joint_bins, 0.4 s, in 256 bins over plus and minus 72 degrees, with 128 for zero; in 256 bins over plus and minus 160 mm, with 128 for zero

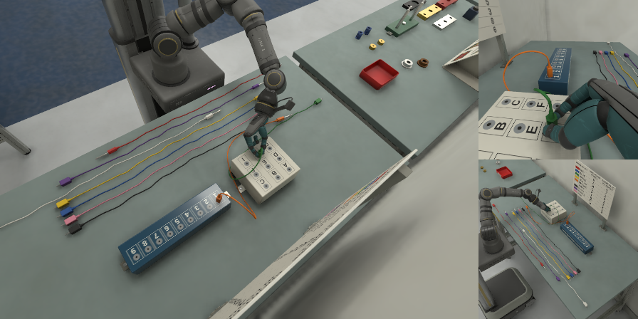R joints -71 57 -71 98 -4 41 141, 572 13 88, 69 -16 -71, -23 -97 0, 1, tips 13 30 104, 14 49 105, 6 38 52. Torso joints 508. Base. Camera 802 -329 747, -33 37 -87, 62 78 10

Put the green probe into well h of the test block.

128 128 128 128 128 128 128 5 126 106 138 125 148 138 128 128 128 128 128 128 128
